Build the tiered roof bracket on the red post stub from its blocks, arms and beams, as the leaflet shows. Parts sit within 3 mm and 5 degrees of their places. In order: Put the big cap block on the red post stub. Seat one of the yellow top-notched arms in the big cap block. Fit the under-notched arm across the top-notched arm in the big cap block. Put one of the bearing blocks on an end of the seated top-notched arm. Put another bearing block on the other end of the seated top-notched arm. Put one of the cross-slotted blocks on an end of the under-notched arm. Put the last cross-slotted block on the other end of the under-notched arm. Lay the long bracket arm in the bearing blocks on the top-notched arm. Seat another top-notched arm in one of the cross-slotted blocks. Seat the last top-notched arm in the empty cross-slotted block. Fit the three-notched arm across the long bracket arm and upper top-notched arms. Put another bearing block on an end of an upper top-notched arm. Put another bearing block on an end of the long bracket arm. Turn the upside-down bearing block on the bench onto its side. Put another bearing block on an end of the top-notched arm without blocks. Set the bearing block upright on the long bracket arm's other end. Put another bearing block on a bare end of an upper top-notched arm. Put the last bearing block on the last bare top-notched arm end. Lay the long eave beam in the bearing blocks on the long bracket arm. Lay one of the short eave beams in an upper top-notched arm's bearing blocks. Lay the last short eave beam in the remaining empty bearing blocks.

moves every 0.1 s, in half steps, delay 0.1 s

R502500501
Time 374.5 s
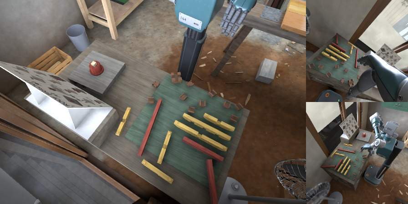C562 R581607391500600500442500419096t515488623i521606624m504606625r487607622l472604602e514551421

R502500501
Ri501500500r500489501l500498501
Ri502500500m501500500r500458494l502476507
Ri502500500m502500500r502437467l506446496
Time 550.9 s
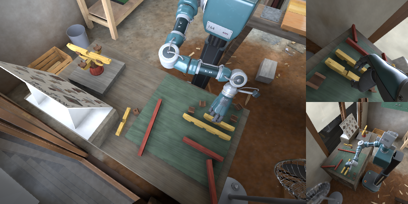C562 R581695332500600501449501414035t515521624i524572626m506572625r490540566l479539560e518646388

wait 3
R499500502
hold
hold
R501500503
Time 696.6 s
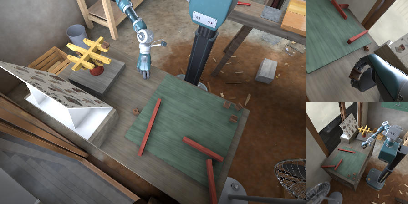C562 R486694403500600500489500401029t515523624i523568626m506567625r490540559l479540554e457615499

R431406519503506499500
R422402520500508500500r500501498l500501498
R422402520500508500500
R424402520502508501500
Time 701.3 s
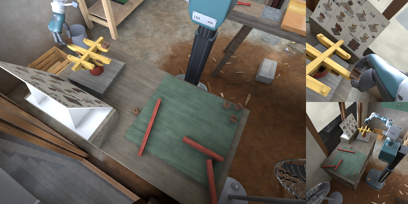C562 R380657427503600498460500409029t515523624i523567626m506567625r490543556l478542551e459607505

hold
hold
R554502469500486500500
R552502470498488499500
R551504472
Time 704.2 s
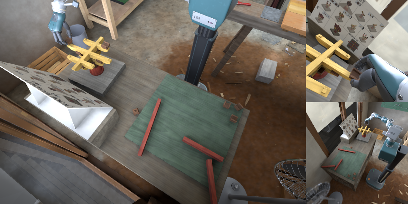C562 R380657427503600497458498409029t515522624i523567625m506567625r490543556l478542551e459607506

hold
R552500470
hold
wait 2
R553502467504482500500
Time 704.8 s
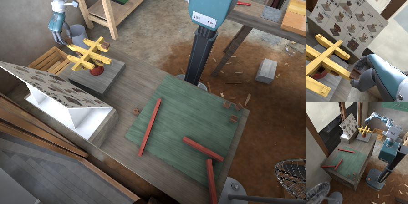C562 R380657428503600497458498409029t515522624i523567625m506567625r490543556l478542551e459607506

R554504465507480498500
hold
hold
hold
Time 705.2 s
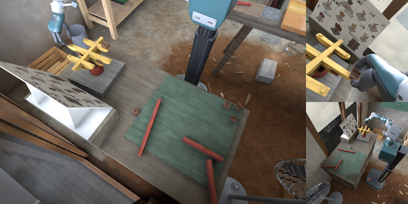C562 R379658427503600499459500409029t515522624i523567625m506567625r490543556l478542551e459607505

hold
R556500465503482499500
hold
R558502464
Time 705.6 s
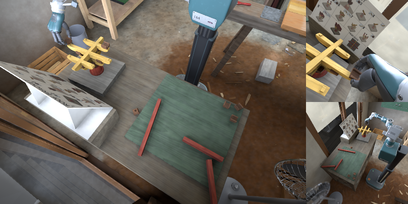C562 R379657428503600499459500409029t515522624i523567625m506567625r490543556l478542551e459607504

hold
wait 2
R558502464
R558504464503482499500
R558506464
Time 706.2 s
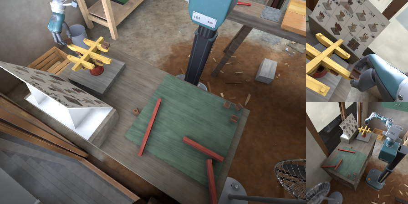C562 R379658428503600499460500409029t515522624i523567625m506567625r490543556l478542551e459607504

R558508464
R560510465
hold
R558504466
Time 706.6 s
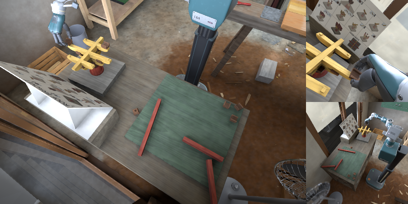C562 R380659427503600499460500408029t515522624i523567625m506567625r490543556l478542551e459608505

hold
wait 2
R558502466t500507499i500497499m500498499
R558504466t501500500i500499500m500499500
R558502466t500499500i500501500m500501500
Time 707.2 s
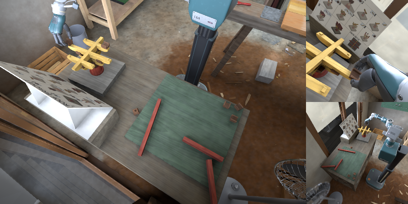C562 R380660427503600499460500408030t515522624i523567625m506567625r490543556l478542551e459608505

R556500465t500498500i500502500m500502500
R556498465t500498500i500503500m500503500
R558494466t500498500i500503500m500503500
R558472466t500493500i500509500m500509500r500498504l500499503
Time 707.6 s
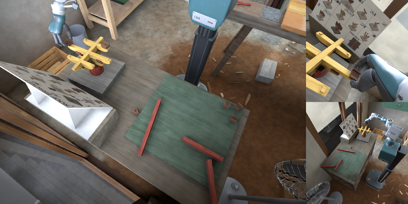C562 R379659427503600499460500408035t515520625i523570625m506570625r490543556l478542551e459608505

R560450465t500495500i500509500m500509500r500499503
R570450456503486497500r500498507l501498506e488480419
R582462448502490494500r500500504l501499503
R600472433498500489500r500500504l501498503
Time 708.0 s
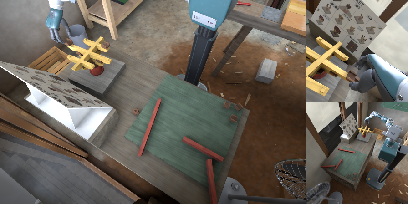C562 R382649425505600498458500409050t515514625i523579625m506579625r490541562l478540556e459604505

R620484421494510483500r500500502l501499503
R627490413491516479500r500500502
R625492413489520479500l500500502e486488441
R618498414489520479500r500499501e486482435
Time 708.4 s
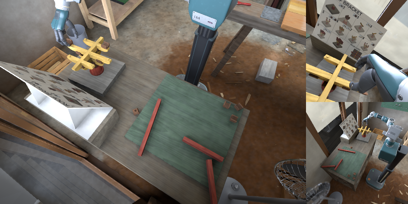C562 R398646412515598489445499416050t515514624i523579625m506579625r490541564l479539559e460603508

R610502418487522478500r500499501e485484432
R604514422486524480500e485492432
R602530427486526482500e485494432
R601542431484524481500r500500501e484496428
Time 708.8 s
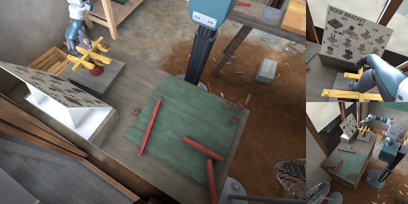C562 R419648393526594476431500428050t515514625i523579625m506579625r490540565l479539559e460601505

R596552432483524483500
R594564431484524485500
R594572431484522485500
R592580432486522486500
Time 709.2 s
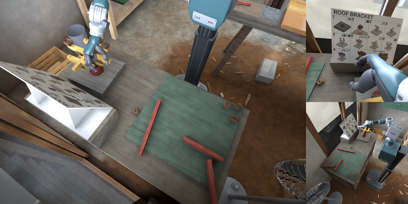C562 R438659377530586460420500441050t515514625i523580625m506579625r490540566l479539559e458601496

R587584434485522488500
R587588439483522489500
R590590444483520489500
R589592446484520492500e508588394
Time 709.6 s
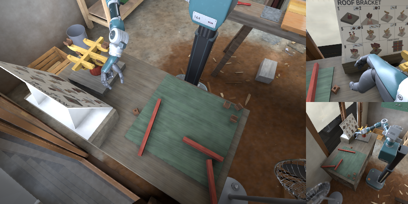C562 R455675362529578444411500454050t515514625i523580625m506579625r490540566l479539559e456615481

R584590446484520492500
R572578452485516494500
R554568465489512496500
R530556483494508498500
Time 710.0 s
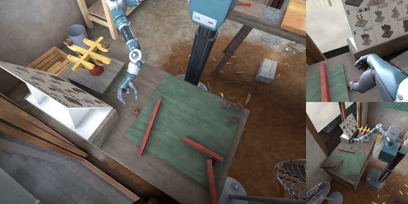C562 R472693349525569432406501466050t515514625i523580625m506579625r490540566l479539559e459632466

R512548496e516534468
R504528501e511512472
Re508508479
hold
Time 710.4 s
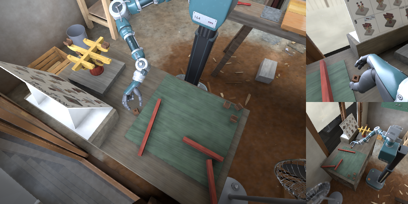C562 R473700348524568431405501468050t515514625i523580625m506579625r490540566l479539559e461636464

hold
hold
R504524500501498503500
R503546499501496503500e517544483
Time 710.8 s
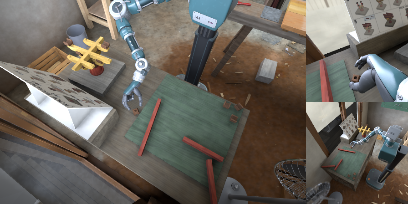C562 R473700348524568431405501468050t515514625i523580625m506579625r490540566l479539559e461637464

R502554501e520550486
R503548503500498500500e520544486
R505530504e515528482
Re512516481
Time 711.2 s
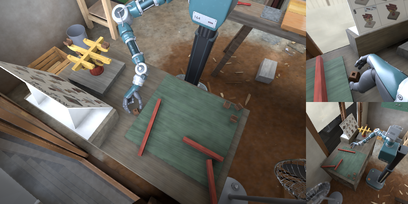C562 R472710348525568431406500465050t515514625i523580625m506579625r490540566l479539559e463645465

hold
hold
Rt500503500i500497500m500497500
Rt500509500i500492500m500492500
Rt500512500i500488500m500488500
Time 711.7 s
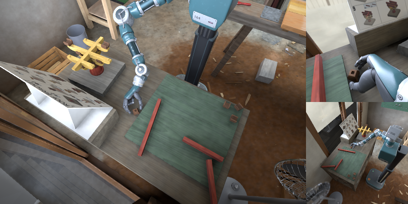C562 R472710348525568431406500466044t515517625i523576626m506576625r490540566l479539559e464645465

Rt500511500i500488500m500488500
Rt500502500i500498500m500499500
Rt500506498i500499499m500498498r500500498l500501499
R506504502t500511497i500498499m500496498r500500497l501500497
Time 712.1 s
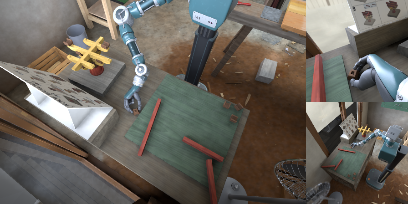C562 R472710348525568431406500466031t515523625i523568626m506570626r490540566l479539559e464645465

Rm500495498l501501497
R506500502t500511498i499495499m500493498r500500497
R506482502m500492498r500500497l501500498
R506464502504500501500i499495499l500500498
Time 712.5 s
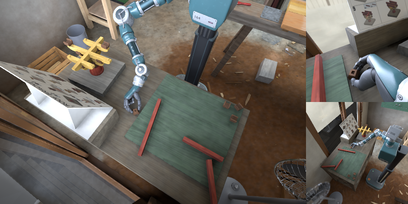C562 R472709348525568431406500466028t515526624i523567625m507570625r490540562l479540556e463645466

R506466502509496504500t501509498i500496499r500500497l500500498
R506478502519494507500t501508498i500497499m499495498l500500498
R504486501528492511500r500501497l500501498
R506488500534488513500m500495499l500501498e500444442
